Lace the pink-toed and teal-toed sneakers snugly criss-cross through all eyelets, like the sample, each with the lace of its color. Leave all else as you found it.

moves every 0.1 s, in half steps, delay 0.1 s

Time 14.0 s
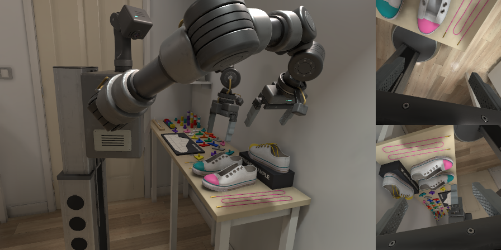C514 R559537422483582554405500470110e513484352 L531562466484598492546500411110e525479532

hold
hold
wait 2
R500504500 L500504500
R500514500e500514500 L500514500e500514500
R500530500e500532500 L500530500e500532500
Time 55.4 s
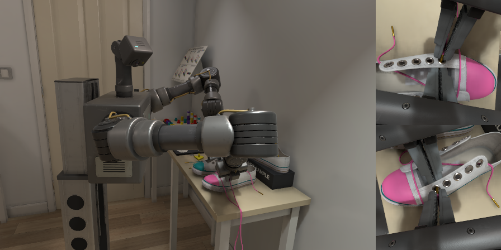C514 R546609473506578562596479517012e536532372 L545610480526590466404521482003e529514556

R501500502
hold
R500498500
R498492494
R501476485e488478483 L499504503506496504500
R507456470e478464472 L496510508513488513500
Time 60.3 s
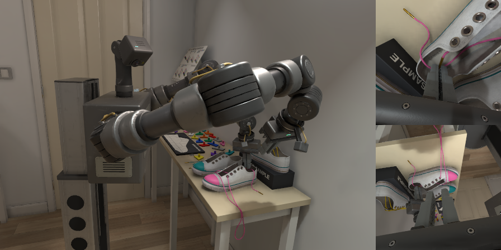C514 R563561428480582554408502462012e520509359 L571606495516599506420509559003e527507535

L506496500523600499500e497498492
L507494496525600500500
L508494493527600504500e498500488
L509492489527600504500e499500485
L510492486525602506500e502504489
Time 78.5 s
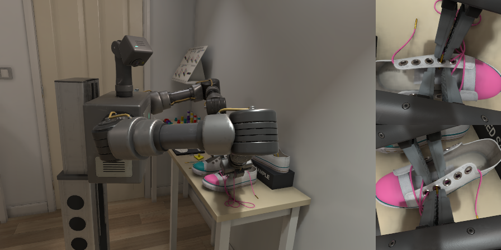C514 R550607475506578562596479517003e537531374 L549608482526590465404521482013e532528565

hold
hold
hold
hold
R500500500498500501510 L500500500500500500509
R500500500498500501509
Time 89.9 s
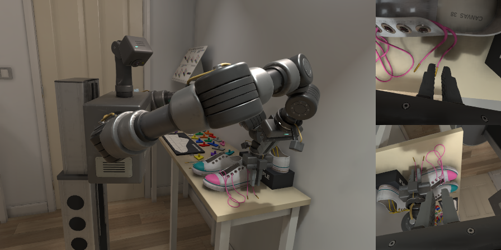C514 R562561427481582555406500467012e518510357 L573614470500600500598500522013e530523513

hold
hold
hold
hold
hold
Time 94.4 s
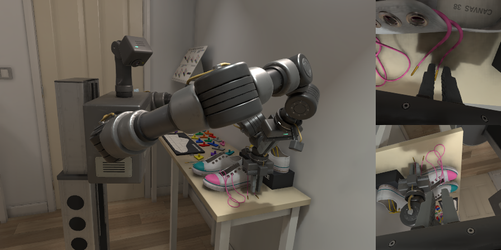C514 R562561427481582555406500467012e518510357 L574621468500600500598500522013e531530510

L500510500
L500504500
hold
L500504500500500500488
hold
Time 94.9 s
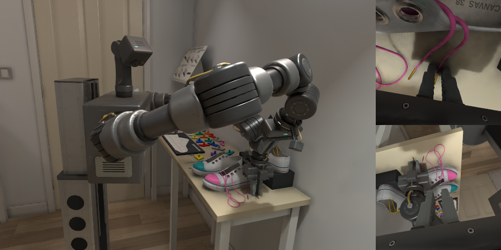C514 R561561427481582555406500467012e518510357 L574623468500600500598500522013e531532510

hold
hold
hold
L501498502
L501490502
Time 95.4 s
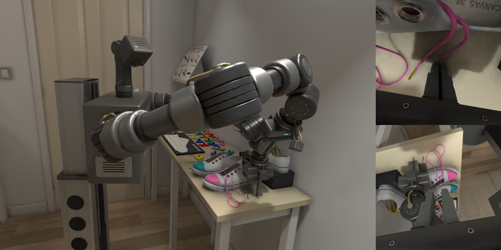C514 R561561427481582555406500467012e518510357 L574623468500600500598500522003e531532510

L501478502
L500472500
L498478501
hold
hold
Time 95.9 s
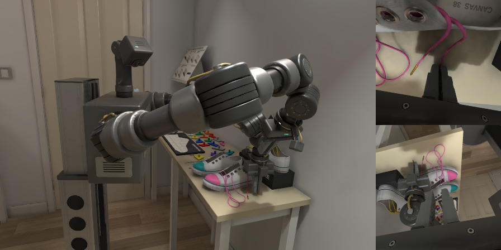C514 R562561427481582555406500467012e518510357 L574619468501600500598499522003e531529510

hold
R498510511500498500500 L500486500
R494522527500494500500 L498466505
R492542551500488500500 L493428517502498493500
R491554566501484502500 L488400534502496489500
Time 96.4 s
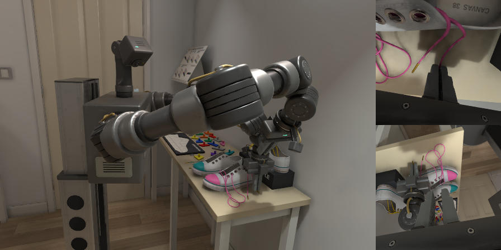C514 R561562429480582554406500465012e520511357 L574616468500600500598499522003e530527511

R492548562501486502500 L481378551503494484500
R494534544500490500500 L471372563501492483500
R496516520 L450380570491494486500
R498506507502498499500 L430396574480496492500
L416406582472498497500
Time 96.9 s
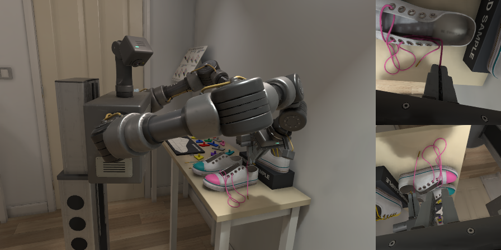C514 R560572441474581552410499456012e526516364 L568590480513599500596487526003e526505530

R501498502 L409410586466500499500
L403412588465500501500
L403412586463500502500
L402412584465500501500e403504679
L404410583465502501500e390516666
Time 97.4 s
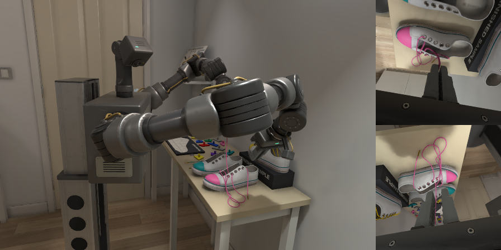C514 R560572441474581553410500456012e526516363 L546567500516595474595492530003e512496576

L410406583464502500500e380528655
L423398583461502498500e375544642
L439388582460502495500e376552620
L453378579461502492500
L461372577460500488500
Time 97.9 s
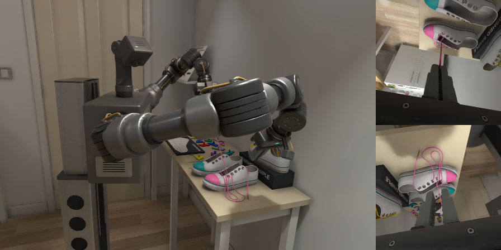C514 R560572441474581553410500456012e526516363 L527544520518582446595499531003e484504611

L463370576458500489500
L463372576458502489500
L465374577460502488500
L466376575462502488500
L469382570465500489500e451526519
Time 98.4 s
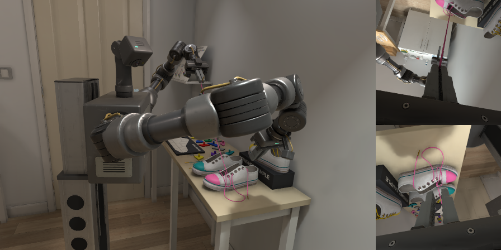C514 R560572441474581553410500456012e526516363 L517513538525558423595499531003e463517626

L473404556472500493500
L479426543479500494500
L488454527488500496500
L496474514493500498500
L498488505
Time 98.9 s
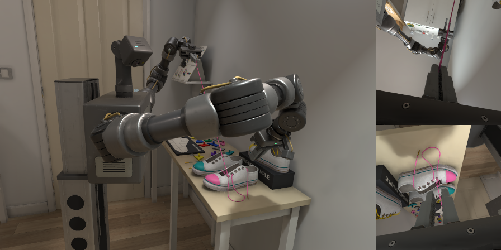C514 R560572441474581553410500456012e526516363 L511492551528539412595499531003e455521629

L498496501
hold
hold
hold
hold
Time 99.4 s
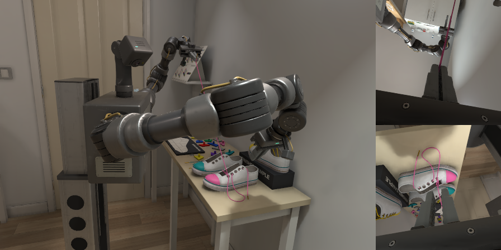C514 R560572441474581553410500456012e526516363 L511491552528538412595500531003e455521629

hold
hold
hold
hold
hold
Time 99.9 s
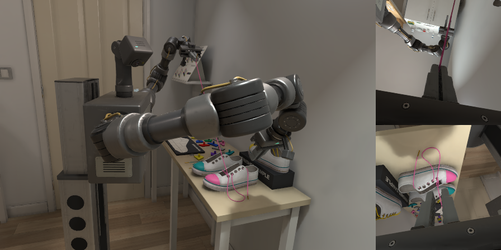C514 R560572441474581553410500456012e526516363 L511491552528538412595500531003e455521629

hold
hold
hold
hold
hold
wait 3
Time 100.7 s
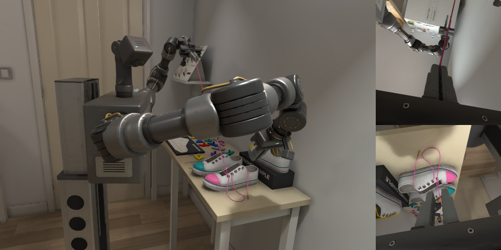C514 R560572441474581553410500456012e526516363 L511491552528538412595500531003e455521629

L504520492507500502500
L509546484516500505500
L517586469531500511500
L524618458543498515500
L528640450550498517500e537458477
L529648450553498518500e547452469
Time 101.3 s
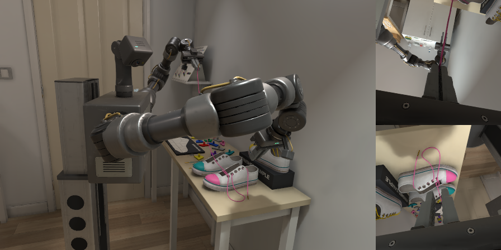C514 R560572441474581553410500456012e526516363 L514505547526554420595500531003e458517627

L529650450553498518500e560446460
L528646452553496518500
L528642450552496516500
L531640447550496517500
L536634437548494517500e623446395
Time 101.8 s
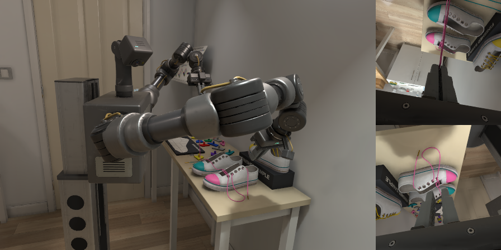C514 R560572441474581553410500456012e526516363 L521541535517586452594500533003e474505617

L539630428546492518500e635452369
L541626421544490517500e640468347
L544622417542490517500e636486329
L544622417542490517500e618492308
L544618419544490517500e601508294
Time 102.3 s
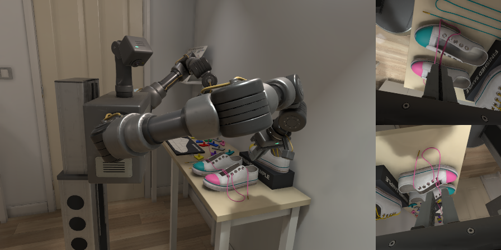C514 R560572441474581553410500456012e526516363 L530572518504599488592501539003e507496585

L541610429546492516500e579520285
L541600442546496518500e555534289
L536580458539498516500e534540321
L528560469527500512500
L517534482515500506500
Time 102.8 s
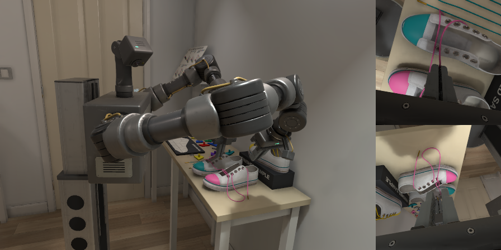C514 R560572441474581553410500456012e526516363 L540598502488596526590500543003e525502535

L509520490508500504500
L505508496
hold
hold
hold
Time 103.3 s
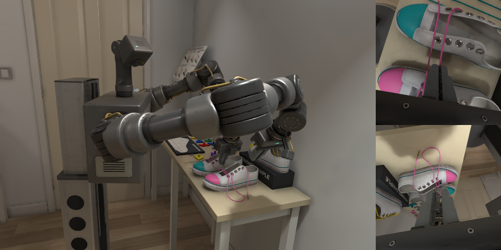C514 R560572441474581553410500456012e526516363 L542604500485593533590500543003e526507524

hold
L502498495500498500509
L503500490
L504502488
L505504490
L507504489
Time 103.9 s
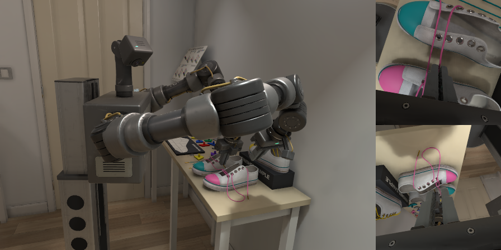C514 R560572441474581553410500456012e526516363 L543604498484593532590500544003e526507523

L507504489
L504506488
L505506490497500497500
L502508493487500487500
L501506497475502477500
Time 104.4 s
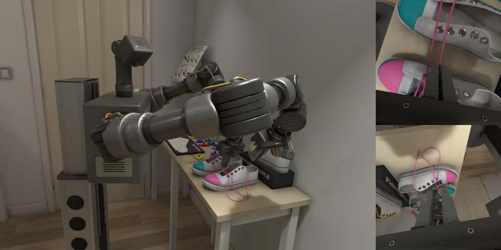C514 R560572441474581553410500456012e526516363 L544605496485593532590500544003e526509520

L500506500467502471500
R499500504 L502504499466502469500
R498506511499500498500 L501504497466502469500
R493516523498500494500 L502502495466504469500
R486532547497502491500 L501502496467506471509
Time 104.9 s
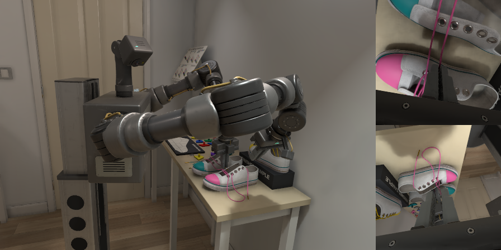C514 R560572442475581553410500456012e527516363 L545606495507599509589489544004e527507541

R480544572493502485500e518514523 L501502497467508471500
R475552589492502484500 L501502497467508471500
R473556596494502481500 L501502497466508474500
R473558600494502481500 L501502497464508476500
R473560600493500479500 L501502497463508479500e492552596
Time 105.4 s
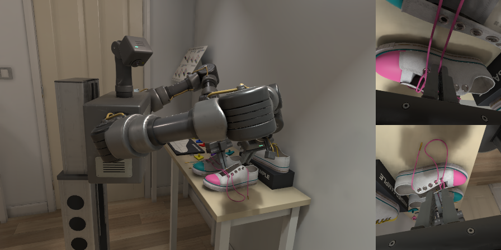C514 R555583458485586549410508457012e532520370 L545607494531593481588480543004e527511560

R475556595494500481500 L501502497462508481500
R477550586494502483500 L502502499465508484500
R482536565495502487500e519502568 L502502499477506489500
R488524540497502491500
R495512516
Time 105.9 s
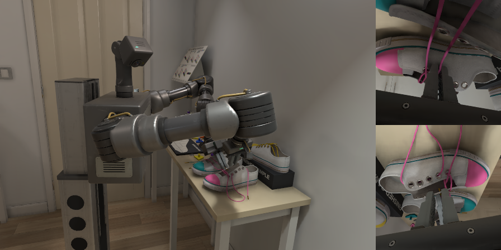C514 R549596480498590544412519457012e539524389 L546607494542578454588479543004e524526582

hold
hold
L501500502
hold
R499508504500498500500
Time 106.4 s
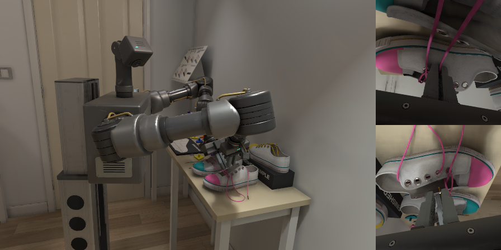C514 R549597482500590543412521458012e540523392 L546607493542578453588479543004e524527583

R500526513500496500500 L500500500
R501542521500496500500
R500546523
R500538519
R500528513
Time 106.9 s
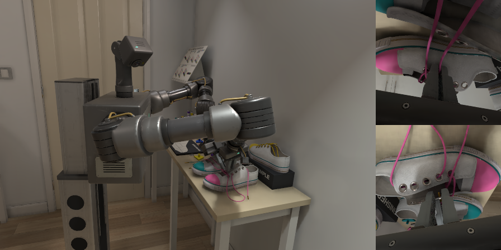C514 R549604486499590543413521456012e542528395 L546607494542578453588479543004e524527583

R500516506
R499508504
hold
hold
hold
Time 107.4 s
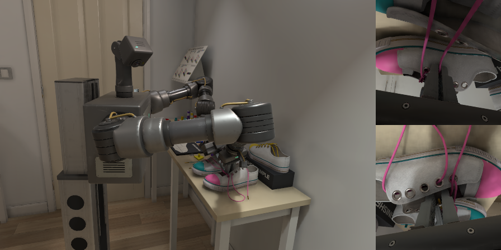C514 R549608488499590543413521456012e543531398 L546607494542578453588479543003e524527583

R500500500500500500488
hold
hold
hold
hold
hold
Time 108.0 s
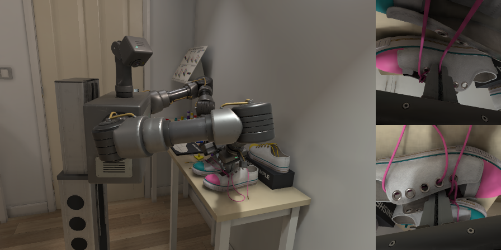C514 R549608488499590543413521456002e543531398 L546607494542578453588479543004e524527583

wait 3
R500500500500500500509 L500500500500500500510
L500500500500500500509
hold
hold
L499496503
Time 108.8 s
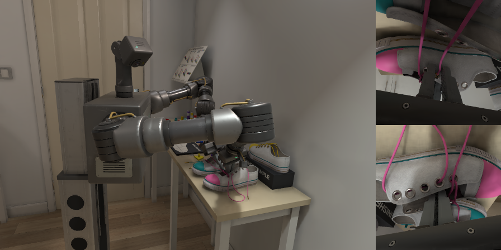C514 R549608488499590543413521456003e543531398 L546607494542578453588479543013e524527583

L494490506
R499504498494504500500 L491476516
R502510495482510502500 L488458527
R501514491468516505509 L491440543
R501512489453520505500 L496426556e437448564
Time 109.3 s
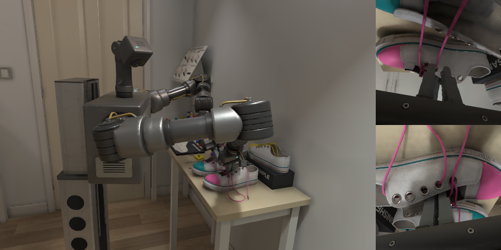C514 R549609487500593537411517458003e543530400 L544602497542578453588479543013e521523586

R500510487448520503500 L500430557e435454562
R501506485448518501500 L502446542e449468549
R501504485460514501500 L502470525e471486527
Le489494510
R502502495494502500500
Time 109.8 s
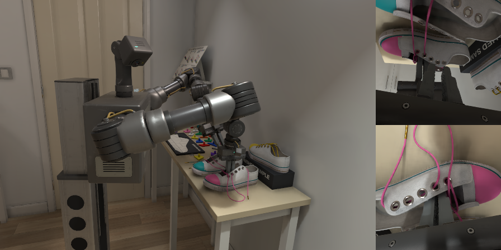C514 R549611484500600501405501468003e540522425 L544589508542578453588479543013e509514598

L501500497
hold
hold
hold
hold
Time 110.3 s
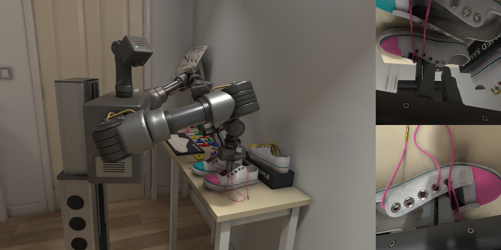C514 R549611484500600500405500468003e540521427 L544589508542578453588479543013e508514598

R499500498500500500490 L495488510498504505500
R500498500498500501500 L489474525498508511500
R506496500486498496500e483476542 L481454551495514523500
R515490501474494492500e466460579 L475440563495518529500
R527486506468490488500e456462600 L476442561494516525500
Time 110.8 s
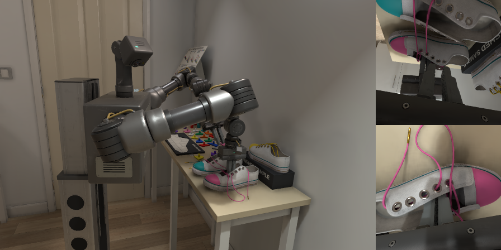C514 R550611483501600495405500468002e539520429 L542583514531581450592489538013e502514604

R535486509471488489500 L481458543494512519500
R542490511482486491500 L490480520
R544496512492488496500 L499492504499504504500
R543500515499500498500
R541502516500510500500
